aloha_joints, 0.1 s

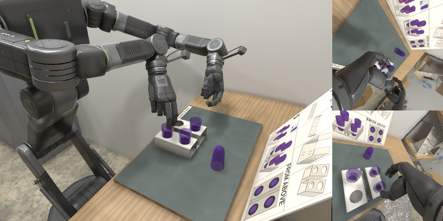R joints 83 -2 -94 80 -128 107 -55, 482 45 980, 2 0 -100, 71 -70 1, 50, tips 15 14 124, 24 79 125, 6 79 125, -10 39 64, -21 39 59. L joints 55 47 -54 71 116 -65 84, 558 188 1020, 0 -100 0, -34 0 94, 50, tips 15 -15 124, 23 -80 126, 6 -79 125, -10 -40 66, -21 -39 60. Torso joints 368. Base. Camera 789 -456 1359, -46 73 -52, 85 52 -3
[0.954, 0.814, -0.935, 1.237, 2.030, -1.132, 1.471, 0.52, 0.015, -0.015, 0.124, 0.023, -0.080, 0.126, 0.006, -0.079, 0.125, -0.010, -0.040, 0.066, -0.021, -0.039, 0.060, 1.441, -0.038, -1.644, 1.398, -2.230, 1.867, -0.968, 0.53, 0.015, 0.014, 0.124, 0.024, 0.079, 0.125, 0.006, 0.079, 0.125, -0.010, 0.039, 0.064, -0.021, 0.039, 0.059, 0.368, 0.000, 0.000, 0.000]

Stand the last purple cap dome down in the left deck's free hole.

[0.957, 0.815, -0.934, 1.237, 2.031, -1.136, 1.474, 0.52, 0.015, -0.014, 0.124, 0.023, -0.080, 0.125, 0.006, -0.079, 0.125, -0.010, -0.040, 0.067, -0.021, -0.039, 0.059, 1.548, -0.018, -1.674, 1.315, -2.177, 1.712, -1.185, 0.53, 0.015, 0.014, 0.124, 0.024, 0.079, 0.125, 0.006, 0.079, 0.125, -0.010, 0.040, 0.065, -0.021, 0.040, 0.059, 0.366, 0.000, 0.000, 0.000]
